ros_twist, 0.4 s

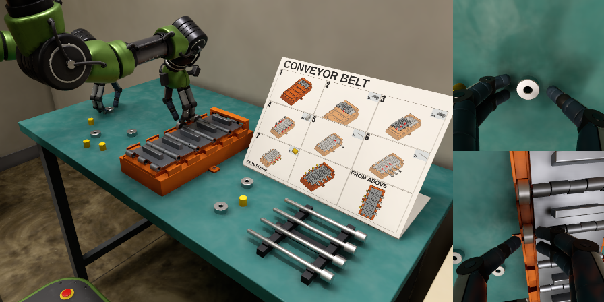R 489 -160 933, 0 -10 -100, 0 -100 10, 19, tips 0 -19 145, 12 17 146, -12 17 146. L 484 210 862, -6 -1 -100, 97 25 -6, 48, tips 0 33 146, 12 -32 146, -12 -32 147. Base. Camera -155 -908 1379, 65 58 -50, 66 -75 0

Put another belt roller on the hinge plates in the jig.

right_twist: {linear: {x: -0.001, y: 0.000, z: 0.029}, angular: {x: 0.00, y: 0.00, z: 0.00}}
right_gripper: {position: 0.021}
right_thumb: {thumb_x: 0.000, thumb_y: -0.003, thumb_z: 0.000}
right_index: {index_x: 0.000, index_y: 0.003, index_z: 0.000}
right_middle: {middle_x: 0.000, middle_y: 0.003, middle_z: 0.000}
left_twist: {linear: {x: -0.001, y: 0.000, z: -0.007}, angular: {x: 0.00, y: 0.00, z: 0.00}}
left_gripper: {position: 0.033}
left_thumb: {thumb_x: 0.000, thumb_y: -0.020, thumb_z: -0.002}
left_index: {index_x: 0.000, index_y: 0.016, index_z: 0.000}
left_middle: {middle_x: 0.000, middle_y: 0.016, middle_z: 0.000}
cmd_vel: {linear: {x: 0.000, y: 0.000}, angular: {z: 0.000}}
